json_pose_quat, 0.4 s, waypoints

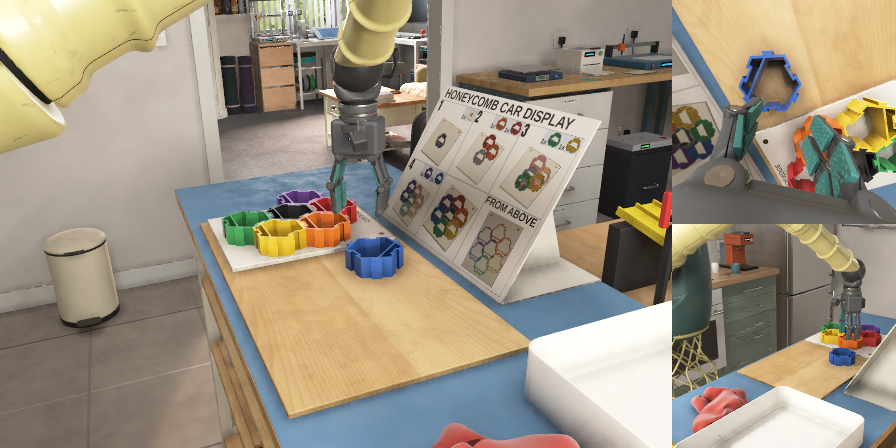R 783 -114 112, 0 0 -100, -34 94 0, 63. Base. Camera 17 -687 451, 72 59 -37, 62 -78 -4
{"arm": {"position": [0.783, -0.114, 0.112], "rotation": [0.001, 0.173, -0.985, -0.002], "gripper": 0.063}, "base": [0.000, 0.000, 0.000]}

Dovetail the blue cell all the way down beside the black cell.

{"arm": {"position": [0.766, -0.184, 0.096], "rotation": [0.003, 0.090, -0.996, 0.000], "gripper": 0.061}}
